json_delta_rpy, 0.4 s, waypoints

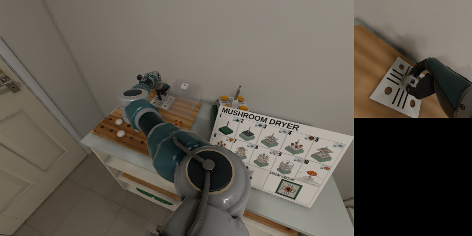R 465 -750 51, 0 0 -100, -2 -100 0, 25, tips 15 26 125, 24 66 125, 6 67 125, -10 40 66, -21 39 60. Base. Head -68 45. Camera 84 -81 614, 26 -65 -71, -93 -37 0

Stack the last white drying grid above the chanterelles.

{"arm": {"position": {"x": -0.3, "y": -0.3, "z": 22.4}, "grip": 0.09, "thumb": {"thumb_x": 1.9, "thumb_y": 18.2, "thumb_z": -6.0}, "index": {"index_x": -1.5, "index_y": -11.5, "index_z": -3.5}, "middle": {"middle_x": -0.8, "middle_y": -8.4, "middle_z": -3.6}, "ring": {"ring_x": 0.0, "ring_y": 0.0, "ring_z": -5.5}, "little": {"little_x": 1.0, "little_y": 1.0, "little_z": -4.8}}, "base": {"forward": 0.0, "left": 0.1, "turn_left": 0.0}}
